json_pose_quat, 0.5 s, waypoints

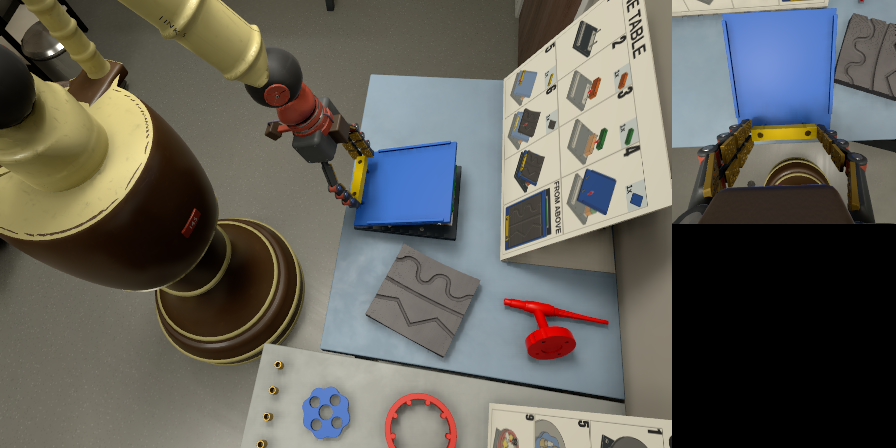R 519 169 72, 34 7 -94, 19 -98 0, 95. Camera 719 -203 793, -26 34 -91, 93 35 -13
{"arm": {"position": [0.519, 0.169, 0.072], "rotation": [0.017, -0.980, -0.093, -0.175], "gripper": 0.095}}

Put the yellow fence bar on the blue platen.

{"arm": {"position": [0.521, 0.169, 0.072], "rotation": [0.016, -0.981, -0.093, -0.170], "gripper": 0.085}}
